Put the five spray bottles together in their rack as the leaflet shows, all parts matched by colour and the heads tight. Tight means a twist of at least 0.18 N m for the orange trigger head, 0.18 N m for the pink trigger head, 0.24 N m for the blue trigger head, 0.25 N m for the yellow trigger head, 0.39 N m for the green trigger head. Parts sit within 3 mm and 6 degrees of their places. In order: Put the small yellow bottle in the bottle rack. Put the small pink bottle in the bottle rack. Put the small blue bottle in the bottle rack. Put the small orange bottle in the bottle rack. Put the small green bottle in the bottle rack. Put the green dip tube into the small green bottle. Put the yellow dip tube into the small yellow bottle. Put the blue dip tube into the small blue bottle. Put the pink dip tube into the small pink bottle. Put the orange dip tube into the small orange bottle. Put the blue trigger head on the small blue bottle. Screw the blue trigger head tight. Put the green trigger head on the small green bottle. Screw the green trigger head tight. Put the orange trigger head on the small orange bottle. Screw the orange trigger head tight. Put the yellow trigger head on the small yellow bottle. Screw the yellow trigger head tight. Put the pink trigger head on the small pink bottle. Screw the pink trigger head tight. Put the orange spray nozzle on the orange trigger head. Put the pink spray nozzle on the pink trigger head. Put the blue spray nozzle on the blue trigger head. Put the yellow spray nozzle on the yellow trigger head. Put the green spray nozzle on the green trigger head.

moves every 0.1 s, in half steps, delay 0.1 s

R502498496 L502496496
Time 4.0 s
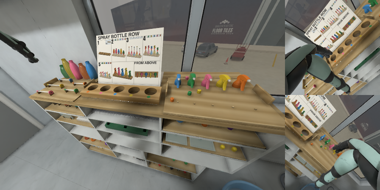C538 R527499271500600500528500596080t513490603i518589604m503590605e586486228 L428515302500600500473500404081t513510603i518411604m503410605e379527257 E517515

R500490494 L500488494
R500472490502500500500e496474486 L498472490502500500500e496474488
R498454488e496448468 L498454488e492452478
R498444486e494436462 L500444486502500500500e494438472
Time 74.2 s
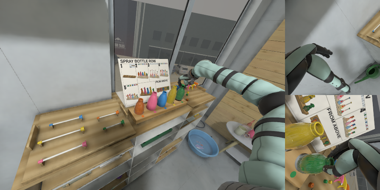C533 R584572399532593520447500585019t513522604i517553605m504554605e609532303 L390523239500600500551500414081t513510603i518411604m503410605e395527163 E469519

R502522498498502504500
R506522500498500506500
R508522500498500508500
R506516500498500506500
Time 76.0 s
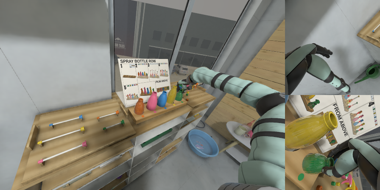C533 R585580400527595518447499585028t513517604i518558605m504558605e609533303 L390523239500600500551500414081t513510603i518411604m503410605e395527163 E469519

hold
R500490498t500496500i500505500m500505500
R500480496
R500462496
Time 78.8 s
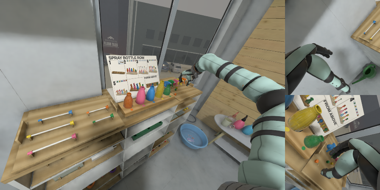C533 R585564400527595518447499585040t513513604i518566605m504565605e609531303 L390523239500600500551500414081t513510603i518411604m503410605e395527162 E469519

Rt500490501i498512501m500484489
Rt500482500i496519499m501475474
Rt500481498i496518497m501479466
Rt500486498m501488473
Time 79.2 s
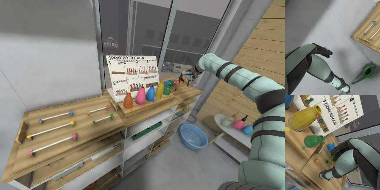C533 R585564400527595518447499585050t512500605i515581606m504544586e608531304 L390523239500600500551500414081t513510603i518411604m503410605e395527163 E469519

hold
Rm500498494
Rm501500495
R500494498
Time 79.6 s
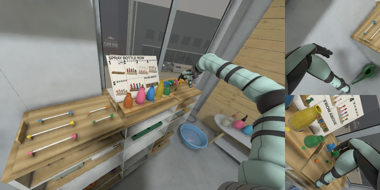C533 R585564400527595518447499585060t512490603i513589604m505537566e608531304 L390523239500600500551500414081t513510603i518411604m503410605e395527163 E469519

R504480494
R505460488
R509438484
R511426479
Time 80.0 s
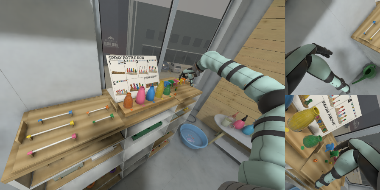C533 R586558398526595518447499585061t512490603i513589604m506537562e609530303 L390523239500600500551500414081t513510603i518411604m503410605e395527162 E469519

R509436484
R505456488
R504478494
hold
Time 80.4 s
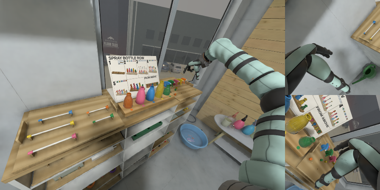C533 R587547396526595518447499585061t512490603i513589604m506537562e608529303 L390523239500600500551500414081t513510603i518411604m503410605e395527163 E469519

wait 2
R500496496
hold
R494496498
R466498502498498498500
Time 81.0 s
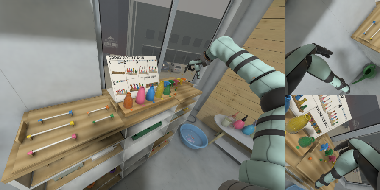C533 R588546396527595518447499585061t512490603i513589604m506537562e608528303 L390523239500600500551500414081t513510603i518411604m503410605e395527163 E469519

R416504504496494492500
R360516502493490488500e452498542
R311534492491486488500e435510559
R275564474492484490500e419530572
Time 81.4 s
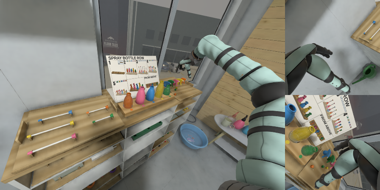C533 R569548396531594516443504582061t512490603i513589604m506537562e601527308 L390523239500600500551500414081t513510603i518411604m503410605e395527163 E469519

R253592449490482496500e407554576
R256612417488484507500e403584570
R275616388489488519500e405612560
R308604372485494533500e416632542
